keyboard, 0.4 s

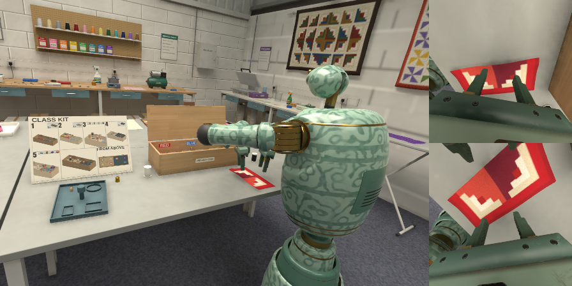R 318 499 1187, -6 100 0, -15 0 99, 55. L 197 499 1179, 14 99 3, -15 -1 99, 55. Base. Camera 1368, 3 31 95, 99 -10 0

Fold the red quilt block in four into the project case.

R> a5 f13 w16 q15 L> d12 f13 s13 q15 l1
